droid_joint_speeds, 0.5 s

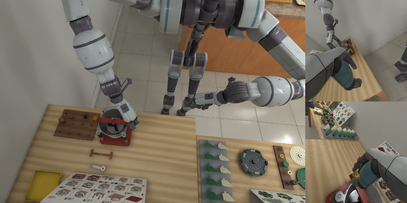R joints -24 132 -6 124 120 4 -17, 524 -346 189, -1 0 -100, 79 61 -1, 21, tips 22 37 153, 34 78 154, 9 78 154. L joints 76 52 -75 133 85 -60 -15, 414 24 225, -2 -2 -100, 2 100 -2, 23, tips 21 -28 153, 22 -88 154, 9 -54 93. Torso joints 547. Base. Camera 916 -216 1113, -50 -2 -87, -9 100 3

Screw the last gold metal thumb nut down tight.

[-0.16, -0.58, 0.55, -0.17, 0.13, -0.81, -0.82, 0.78, 0.001, -0.007, -0.001, 0.000, 0.006, 0.000, 0.000, 0.005, 0.000, 0.00, 0.00, 0.00, 0.00, 0.00, 0.00, -0.01, 0.80, 0.000, 0.000, 0.000, 0.000, 0.000, 0.000, 0.000, 0.000, 0.000, 0.000, 0.000, 0.000, 0.000]
